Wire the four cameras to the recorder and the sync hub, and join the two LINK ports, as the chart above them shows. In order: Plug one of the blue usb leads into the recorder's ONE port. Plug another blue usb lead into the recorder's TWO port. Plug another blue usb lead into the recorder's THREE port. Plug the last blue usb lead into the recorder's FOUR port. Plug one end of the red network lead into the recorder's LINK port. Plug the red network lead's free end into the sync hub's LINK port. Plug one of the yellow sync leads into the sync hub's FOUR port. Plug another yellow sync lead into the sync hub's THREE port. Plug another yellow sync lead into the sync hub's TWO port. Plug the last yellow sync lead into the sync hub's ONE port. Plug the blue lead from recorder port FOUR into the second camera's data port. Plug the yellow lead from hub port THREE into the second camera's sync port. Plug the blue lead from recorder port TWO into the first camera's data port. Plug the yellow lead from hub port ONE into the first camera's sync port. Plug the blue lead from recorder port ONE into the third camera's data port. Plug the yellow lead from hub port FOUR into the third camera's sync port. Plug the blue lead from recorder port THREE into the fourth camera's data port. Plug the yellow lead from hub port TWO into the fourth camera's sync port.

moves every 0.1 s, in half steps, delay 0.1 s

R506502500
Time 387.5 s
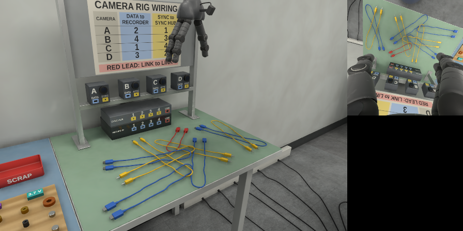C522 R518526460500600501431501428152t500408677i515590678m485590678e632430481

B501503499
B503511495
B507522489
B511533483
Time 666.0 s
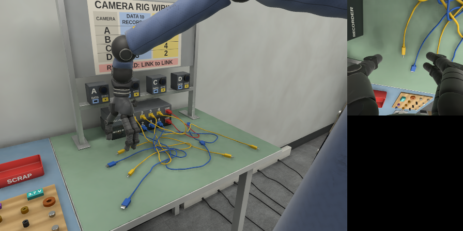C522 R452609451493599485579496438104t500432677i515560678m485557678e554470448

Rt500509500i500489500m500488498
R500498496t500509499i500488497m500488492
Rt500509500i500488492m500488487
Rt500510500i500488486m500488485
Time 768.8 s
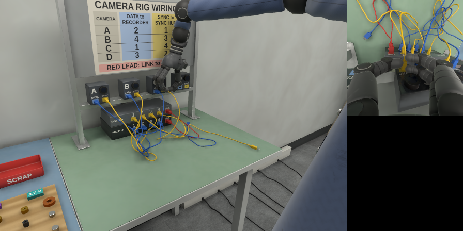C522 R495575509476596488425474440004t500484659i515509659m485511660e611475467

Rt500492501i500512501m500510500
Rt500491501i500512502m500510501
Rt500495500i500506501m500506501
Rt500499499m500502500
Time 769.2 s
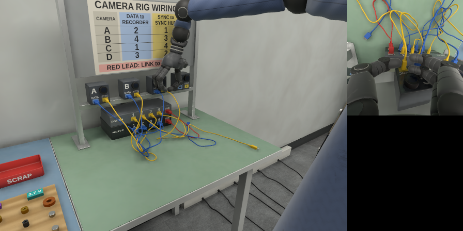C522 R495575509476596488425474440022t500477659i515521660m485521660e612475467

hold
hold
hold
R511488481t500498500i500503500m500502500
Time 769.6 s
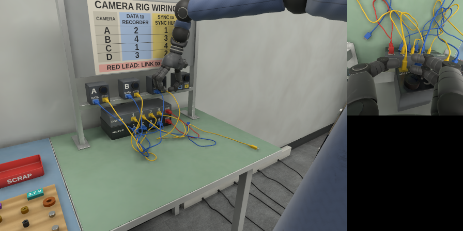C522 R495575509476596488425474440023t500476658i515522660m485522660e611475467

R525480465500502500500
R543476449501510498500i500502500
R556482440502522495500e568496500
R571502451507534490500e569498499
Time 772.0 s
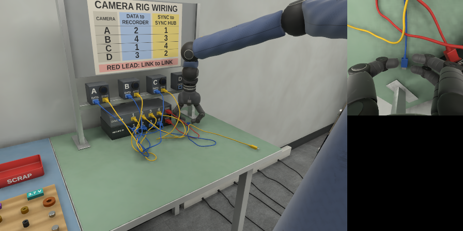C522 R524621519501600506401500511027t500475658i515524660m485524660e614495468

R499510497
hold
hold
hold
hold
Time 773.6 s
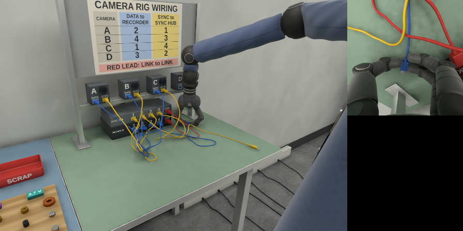C522 R524623519501600507401500511013t500480659i515512660m485518660e614496468

Ri500495500
Ri500495500
Ri500495500
Rt500505499i500498499m500497499
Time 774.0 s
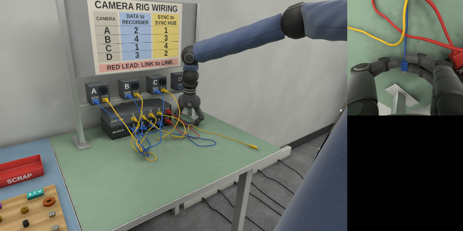C522 R524623519501600507401500511012t500479659i515507661m485518660e614496468

Rt500511495i500494496m500492496
Rt500517492i500490493m500487494
Rt500517490i500487492m500486493
Rt500516491
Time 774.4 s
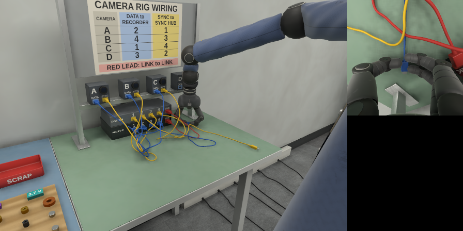C522 R524623519501600507401500511007t500482658i515508660m485516660e614496468

hold
Rt500516490
hold
R500496500
R500492500
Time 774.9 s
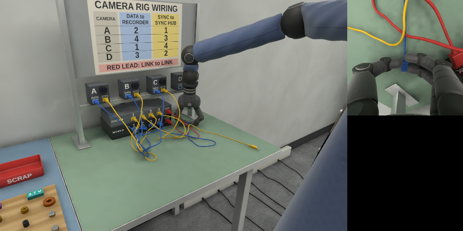C522 R524623519501600507401500511007t500482658i515508660m485516660e614496468

R502484496
R502476492
R502466490e502480501
R505462489
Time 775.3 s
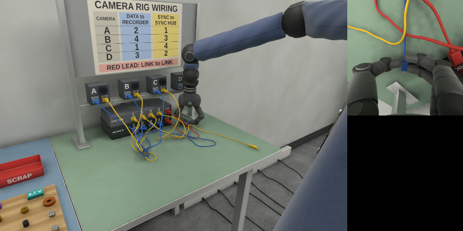C522 R524620519501600507401500512007t500482659i515508661m485516659e615493468

R504466491
hold
hold
hold
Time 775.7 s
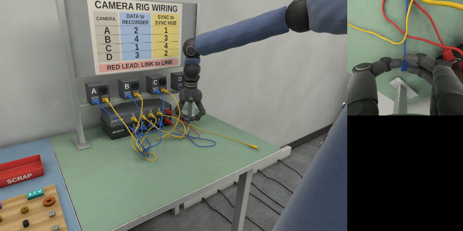C522 R525615517500600507401500511007t500482659i515508661m485516659e616490468

hold
hold
R506466487500492500500
R510438478499480502500
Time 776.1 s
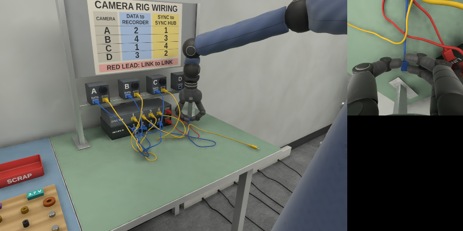C522 R525615517501600507401500511007t500482659i515508661m485516659e618489468

R512416473499466506500
R511406470498452510500e553448495
R507396475496442509500
R499396478494438508500
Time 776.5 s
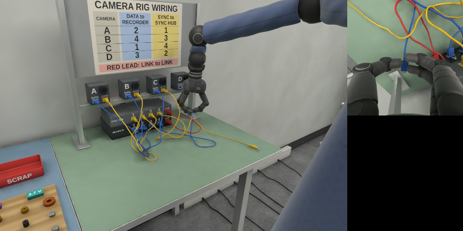C522 R528597512494600506402495482007t500482659i515508661m485516659e630477467

R487402490492446507500
R479414503493458506500
R471440520495474502500e460470497
R470466528498488499500
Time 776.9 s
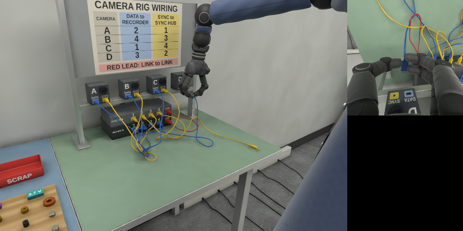C522 R525578511488599498415488449007t500482659i515508661m485516659e629468466

R480484519
R493492506500500500500
hold
R502496496
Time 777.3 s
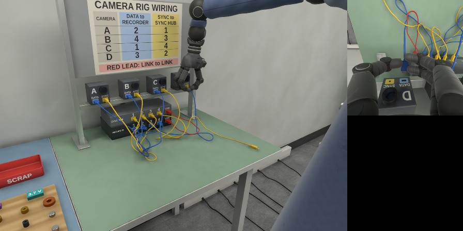C522 R521575515488599497416488446007t500482659i515508661m485516659e626467466

hold
hold
hold
hold
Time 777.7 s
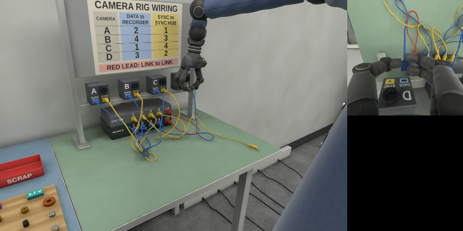C522 R521575515488599497416488446007t500482659i515508661m485516659e625467466

hold
R493492506501498498500
R487488514501496498500
R484490517
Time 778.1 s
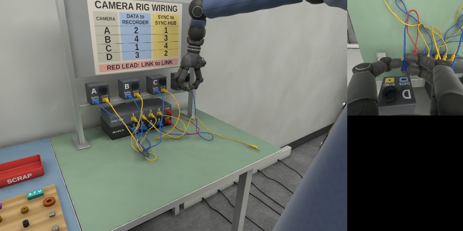C522 R520574517489599497417489445007t500482659i515508661m485516659e623466466

R486494516
R490498513503500499500
R494500508
R495502506
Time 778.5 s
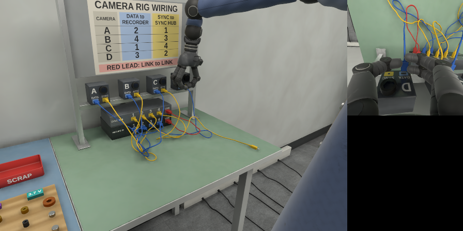C522 R518575520489599498417490445007t500482659i515508661m485516659e619467466

R494504504
R495502502
R497500503
R497500503t500517490i500486491m500487494
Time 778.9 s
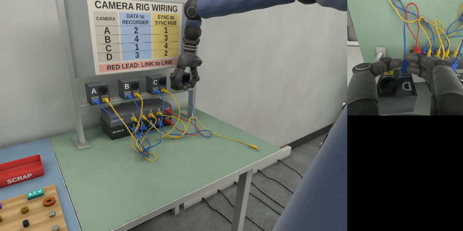C522 R517575521489599498417490445007t500482658i515508661m485516659e618467466

hold
hold
R497498503
R494498504
hold
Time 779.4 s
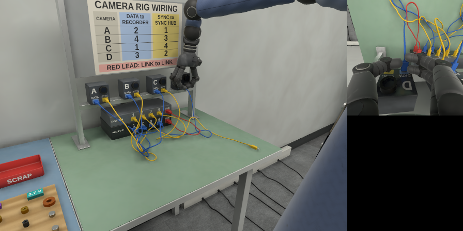C522 R517575522489599498417490445007t500483659i515508661m485516659e617467466

hold
hold
R495498502
R493498506
R491498509
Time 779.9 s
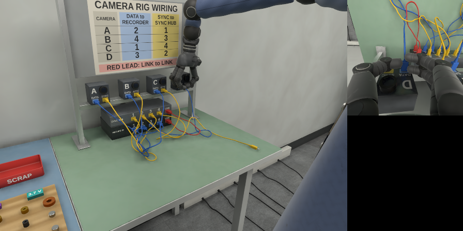C522 R517575522489599498417490445007t500483659i515508661m485516660e616468466

R490498508
hold
R491498509
hold
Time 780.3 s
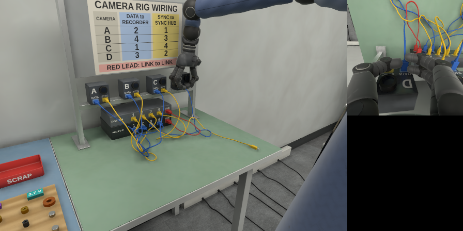C522 R516575523489599498417490445007t500483659i515508661m485516659e615468466

hold
R496498500
R501498494
hold
R501498494
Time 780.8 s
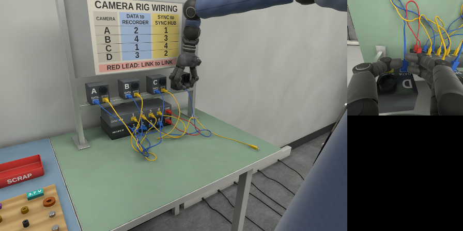C522 R516575523489599498417490445007t500482659i515508661m485516659e616468466

hold
hold
R499498493498500499500t500515491i500488492m500488494
Rt500506496i500499495m500496497
Rt500495501i500511499m500505500
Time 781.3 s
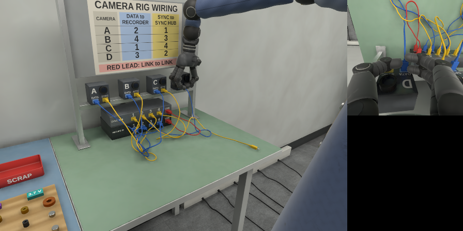C522 R516575523489599498417490445007t500482659i515508661m485516659e616468466

Rt500492500i500511499m500508501
R500498496t500491500i500515500m500509501
Ri500509500m500506501
Rt500498500m500502500
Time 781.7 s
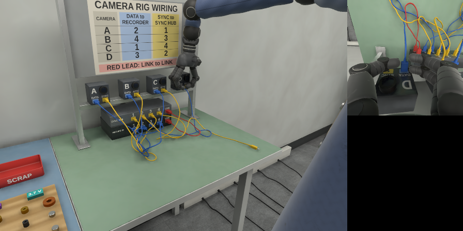C522 R517575522489599497417490445025t500475659i515521660m485523660e616468466

hold
Rt500501500
hold
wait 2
R511488481t500501500m500499500
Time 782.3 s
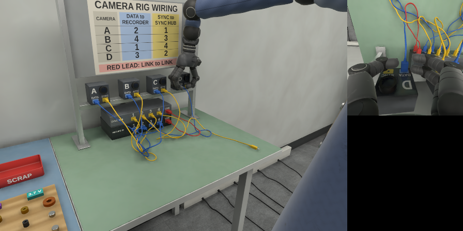C522 R517575522489599497417490445028t500474658i515524660m485524660e616468466

R524480462500498500500t500505498i500497499m500496499
R539474449500490500500t500501500i500499500m500499500
R547476440500478500500t500505498i500496498m500496498e557482495
R553478436501460498500t500499500i500500501m500499500
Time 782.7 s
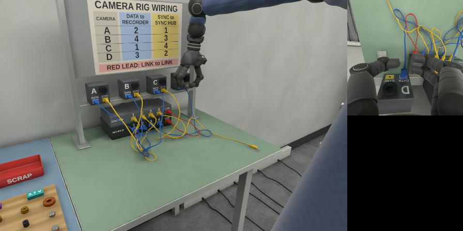C522 R524571513489599497422490438022t500477657i515523659m485522659e628464465

R557484434501444498500t500503499i500497499m500497499
R561488433501430498500t500499501i500500501m500500501
R565490435501422498500t500499502i500500501m500501501
R565492440501418498500e550478488
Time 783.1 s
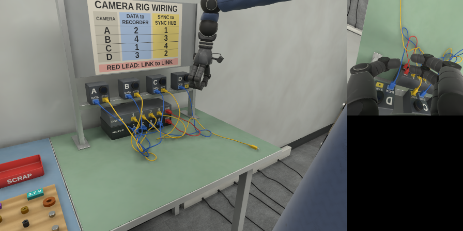C522 R537569499492600495460492408021t500478658i515522660m485521659e642459463

R563496443501416498500e543478487
R559500448501414498500e541484488
R560504451500414500500e543488487
R559506452500414500500e542488486
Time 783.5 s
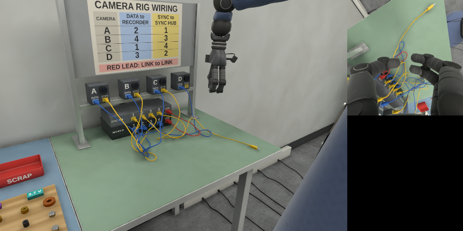C522 R551570488496600493523494403022t500477659i515522660m485522660e653455459

R558506456502416501500e542490486
R557510458502416501500
R559514459502416501500
R559520459502414501500
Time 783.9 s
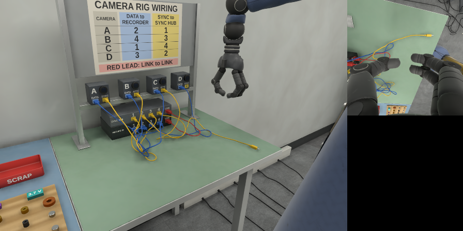C522 R564572479499600493576496435022t500477659i515522660m485522660e663453456

R560524461499414502500e543504487
R559528463499416502500e542506486
R556532464499418502500e541512488
R556544464499416502500e540520490
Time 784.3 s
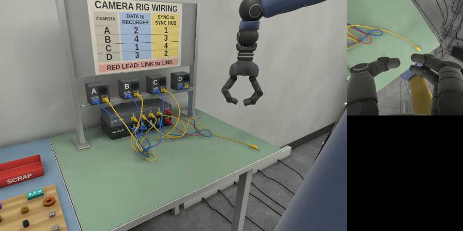C522 R577579471502600494600498493022t500477659i515522660m485522660e673454453

R554552468499416502500e539524492
R550564472499422502500e537548497
R544570476499426502500e535562501
R532572482500438500500e522564506
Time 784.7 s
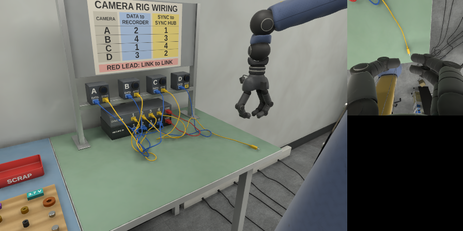C522 R588593466504600495586500551022t500477659i515522660m485522660e681463452

R522570486500452500500e516568507
R513566491500472500500
R507556494500488500500
R500530496
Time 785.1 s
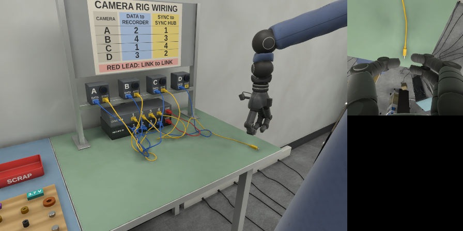C522 R591608464505600495571500570022t500477659i515522660m485522660e681474454

R500508496
hold
hold
hold
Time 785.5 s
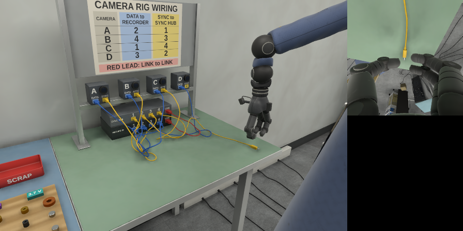C522 R591609464505600495571500570022t500477659i515522660m485522660e681474454

hold
hold
R494518504500502500500e497524503
R490540508e497546507
R490550507500502500500e496556509
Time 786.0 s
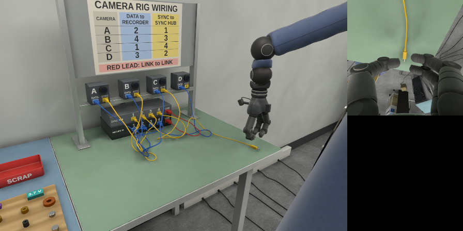C522 R590612465505600495572500569022t500477659i515522660m485522660e681476454

R495546502
R498540499
R499526497
R500512496
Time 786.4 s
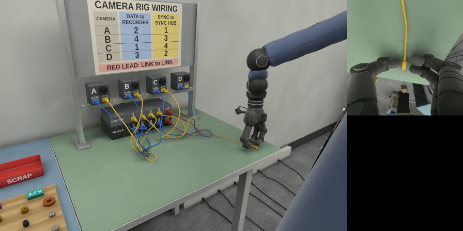C522 R589622466505600495572500569022t500477659i515522660m485522660e678484456

hold
hold
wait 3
Rt500505500i500496501m500495501
R501496498
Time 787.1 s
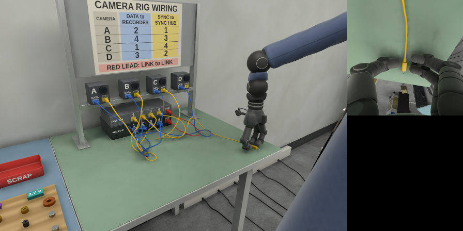C522 R590623466505600495572500569022t500477659i515521660m485521660e678485456

Rt500505500i500495501m500495500
Rt500503500i500495500m500494500
Rt500503500i500495500m500494500
Rt500503500i500495500m500494500
